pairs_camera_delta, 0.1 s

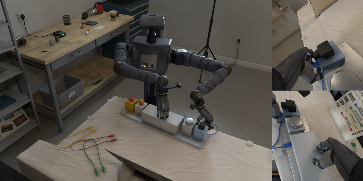R 181 152 1537, -1 67 74, 7 74 -67, 23, tips 15 28 125, 21 66 126, 4 65 125, -12 66 122, -28 68 109. L 427 242 1531, -12 87 48, -85 -34 40, 15, tips 17 -26 107, 18 -68 109, 7 -45 69, -10 -41 61, -22 -40 55. Base. Camera 1081, 0 -83 -55

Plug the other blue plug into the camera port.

R: position x=-1 y=+4 z=+2 rotation rx=+0.4 ry=-0.1 rz=+0.4 grip=+5 thumb thumb_x=+0 thumb_y=+0 thumb_z=+0 index index_x=+0 index_y=+9 index_z=+2 middle middle_x=+0 middle_y=+0 middle_z=+0 ring ring_x=+0 ring_y=+0 ring_z=+0 little little_x=+0 little_y=+0 little_z=+0 | L: position x=+3 y=+0 z=+4 rotation rx=+1.7 ry=-1.8 rz=+1.8 grip=-1 thumb thumb_x=+0 thumb_y=+0 thumb_z=+0 index index_x=+0 index_y=+1 index_z=+0 middle middle_x=+0 middle_y=+0 middle_z=+4 ring ring_x=+0 ring_y=+0 ring_z=+2 little little_x=+0 little_y=+0 little_z=+2 | base forward=+0 left=+0 turn_left=+0.0
